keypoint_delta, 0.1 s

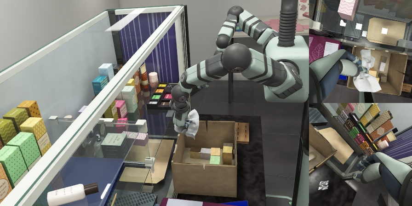R 183 747 1549, 1 100 0, -97 1 26, 17, tips 13 25 104, 17 54 105, 3 54 105, -11 55 102. L 56 713 1173, 44 59 67, 54 -78 33, 0, tips 12 -34 105, 18 -42 106, 4 -40 106, -10 -38 102. Base. Camera 1093, -5 46 88, 99 11 0

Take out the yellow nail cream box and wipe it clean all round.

R500500500505500499496500502t500500500m500500500r500500500 L516519481486475524496478521t506465478i497522488m501512492r500500500 B500500500
